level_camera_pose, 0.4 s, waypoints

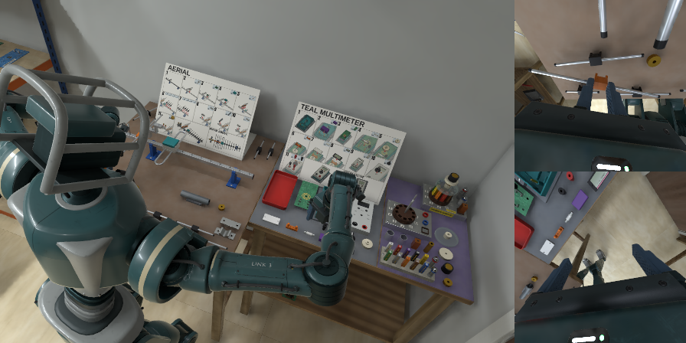R 298 874 640, 0 100 0, 59 0 -81, 110. L -441 977 930, -16 97 -20, 79 0 -61, 24. Base. Camera 1056, 8 71 70, 99 -11 0
R574718410500600500559500419110 L390744482484597480579500439024 B500500500

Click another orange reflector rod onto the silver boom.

L397733491479597485557500418012
